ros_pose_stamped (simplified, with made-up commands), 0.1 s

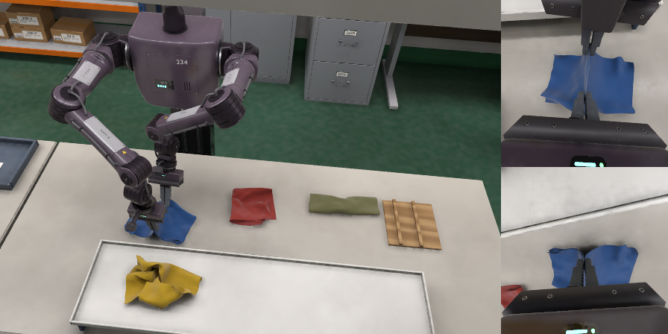R 495 -21 864, -13 9 -99, -13 -99 -8, 4. L 394 -6 868, 47 -1 -88, -13 -99 -6, 3. Base. Camera 1403 340 2130, -69 -4 -72, -9 100 3
right_pose: {position: {x: 0.4955, y: -0.0211, z: 0.8640}, orientation: {x: -0.995, y: 0.062, z: 0.067, w: 0.043}}
right_gripper: {position: 0.0039}
left_pose: {position: {x: 0.3939, y: -0.0059, z: 0.8682}, orientation: {x: -0.967, y: 0.071, z: -0.243, w: 0.013}}
left_gripper: {position: 0.0030}
base: {forward: 0.0000, left: 0.0000, turn_left: 0.000}

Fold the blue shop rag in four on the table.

right_pose: {position: {x: 0.4967, y: -0.0211, z: 0.8713}, orientation: {x: -0.995, y: 0.062, z: 0.068, w: 0.039}}
right_gripper: {position: 0.0024}
left_pose: {position: {x: 0.3930, y: -0.0062, z: 0.8745}, orientation: {x: -0.968, y: 0.072, z: -0.242, w: 0.016}}
left_gripper: {position: 0.0000}
